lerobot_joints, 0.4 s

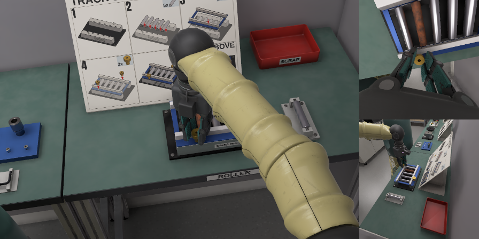R joints 119 34 78 113 114 85 -132, 619 -28 932, 0 0 -100, 47 -88 0, 22. Torso joints 430. Camera 219 -543 1700, 38 55 -74, 77 -63 -7
{"j1.pos": 118.8, "j2.pos": 34.1, "j3.pos": 77.9, "j4.pos": 113.3, "j5.pos": 113.8, "j6.pos": 85.4, "j7.pos": -132.5, "grip.pos": 20, "t1.pos": 430.0}

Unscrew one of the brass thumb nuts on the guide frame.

{"j1.pos": 118.8, "j2.pos": 34.1, "j3.pos": 77.9, "j4.pos": 113.3, "j5.pos": 113.8, "j6.pos": 85.4, "j7.pos": -132.4, "grip.pos": 32, "t1.pos": 430.1}
